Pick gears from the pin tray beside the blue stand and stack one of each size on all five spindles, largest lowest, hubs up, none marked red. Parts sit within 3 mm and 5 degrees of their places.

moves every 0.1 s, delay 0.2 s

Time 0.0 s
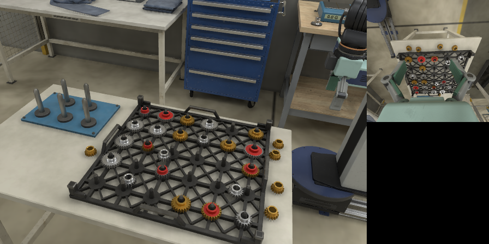C537 R607602428504600495469496405096e622553445

hold
B502500500
B508500500
B516500500
B524500500
B531500500
B539500500
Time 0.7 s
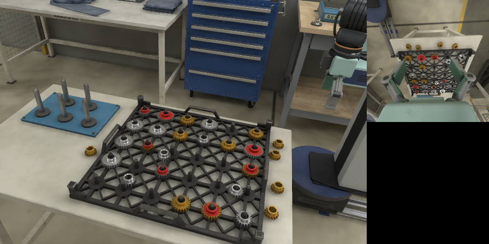C537 R600602430503600495469496405096e617553447

B545500500
B551500500
B557500500
B562500500
B565500500
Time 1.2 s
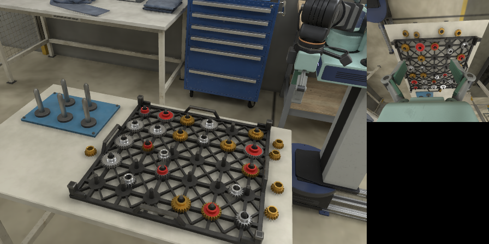C537 R577602437503600495469496405096e593553454

B568500500
B571500500
B573500500
B573501500
B572501500
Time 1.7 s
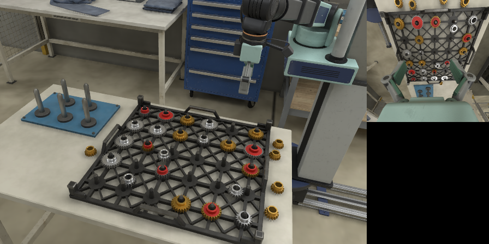C537 R538602448504600495469496405096e557553464

B571500500
B569499500
B566500500
B562501500
B558500500
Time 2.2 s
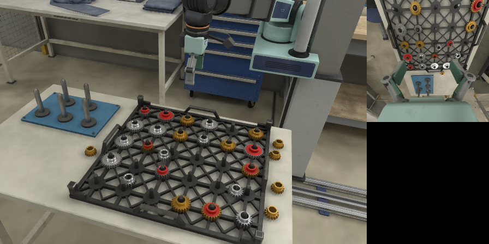C537 R506602458504600494469496405096e521553474

B552500500
B546500500
B540500500
B533500500
B526500500
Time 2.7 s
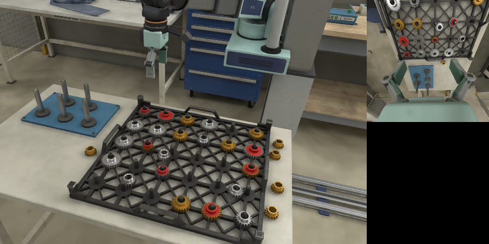C537 R480602465504600494469496405096e496553482

B518500500
B510500500
hold
hold
hold
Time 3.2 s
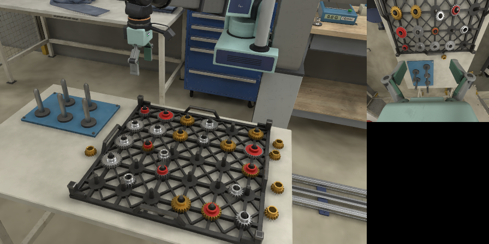C537 R472602468504600495469496405096e487553484

hold
hold
R499505502500500500460
R497513504500500500460
R494527508500500500460
R491541512
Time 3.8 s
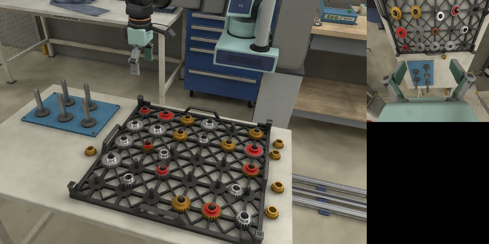C537 R472604468504600495469496405089e488554485

R488554516500500500467
R486562519
R485567521
R485569522
R485569521
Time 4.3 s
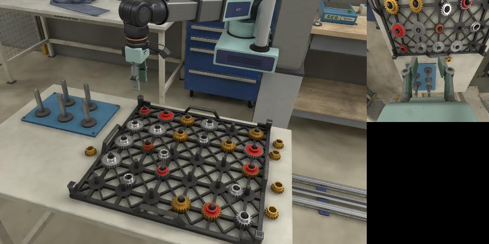C537 R467626475504600495469496405047e484572491

R485568521
R485564520
R487558518
R490545514
R493532510
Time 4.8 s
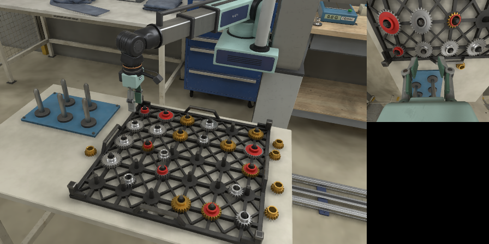C537 R461652483504600495469496405047e479595498

R496518506
hold
hold
hold
hold
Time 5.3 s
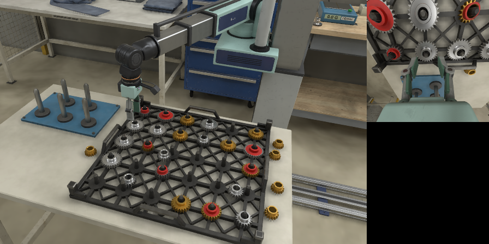C537 R459658485504600495469496405047e478602500

R500506502
R500512503
R500521504
R500527504
R501526503
R501520502
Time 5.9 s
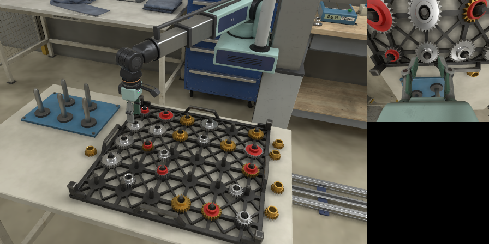C537 R459665486504600495469496405047e478606501

R501511500
hold
hold
R500501500500500500469
hold
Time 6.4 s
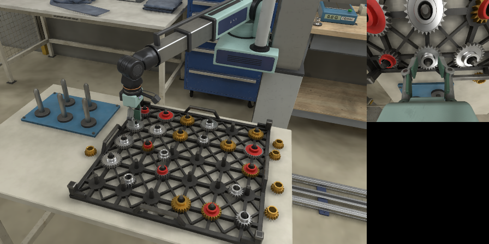C537 R460669486504600495469496405047e478611502

hold
hold
hold
hold
R500499500
R500494500
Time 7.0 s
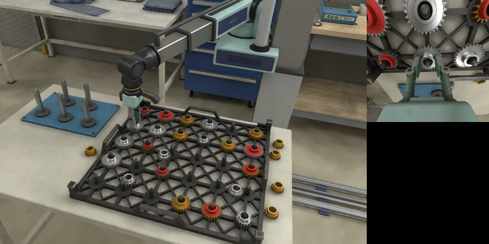C537 R460669486504600495469496405033e478611501

R500488500
R500476500
R500467500
R500466500
R500472500
R500482500
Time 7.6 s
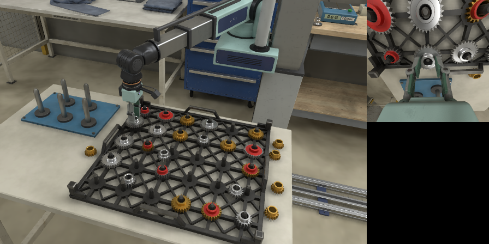C537 R460660486504600495469496405033e478604502

hold
hold
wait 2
R496495501
R490490502
R478480505
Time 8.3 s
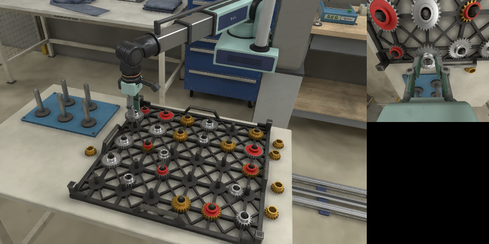C537 R460656486504600495469496405033e478600502

R467470506
R456461508
R448456509
R443454511
R440456512
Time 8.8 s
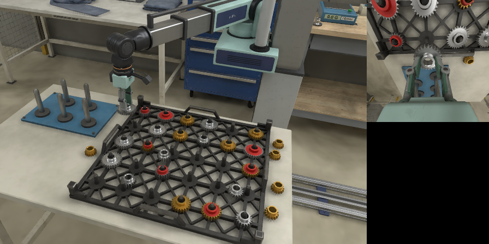C537 R447645488504600494469496405033e466590503

R438465513
R436477513
R433487513
R429494513
R426497513
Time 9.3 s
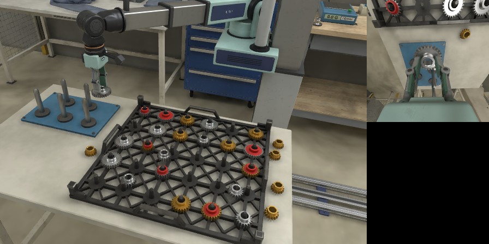C537 R425633492504600494469496405033e443579506

R424499514
R424499515
R425500515
R425500515
R426501515
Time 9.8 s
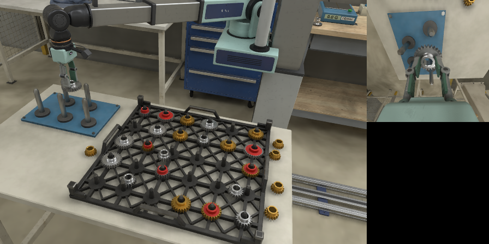C537 R396632498504600495469496405033e415579509

R431503513
R438506512
R455510509
R472512507
R487509503
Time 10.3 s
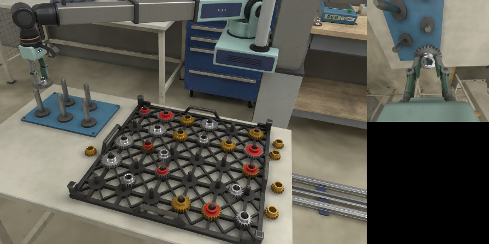C537 R366634503504600495469496405033e390580512

hold
hold
hold
hold
R499503503
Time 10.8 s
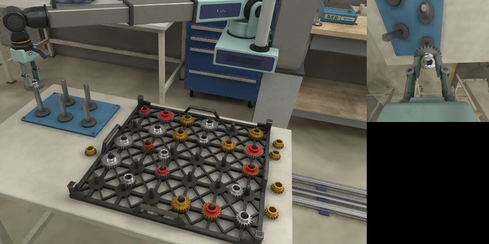C537 R363637504504600495469496405033e387583513

R497507505
R497511505
R498514503
R500515501
R500516501
R500519501
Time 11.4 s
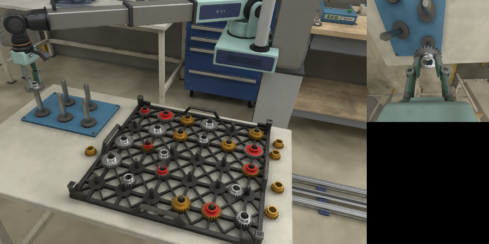C537 R362642505504600495469496405033e386587514

R500524501
R501534501
R501543501
R501547501
R501546501
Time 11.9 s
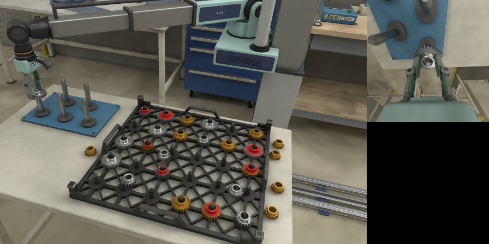C537 R362653505503600494469496405033e386597514

R500535501
R501525501
hold
R501505501
hold
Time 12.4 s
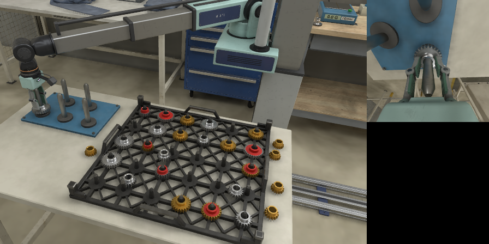C537 R362666505503600494469496405033e386609514

hold
R500501501500500500515
hold
hold
hold
R500499500
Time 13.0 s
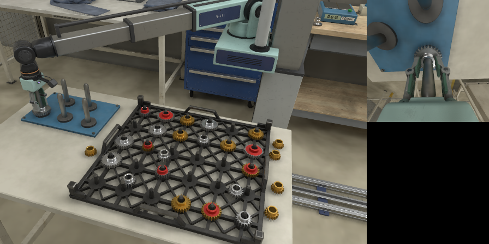C537 R362667506503600495469496405047e386610514

R500494500
R500486499
R500472499
R500459499
R499446500
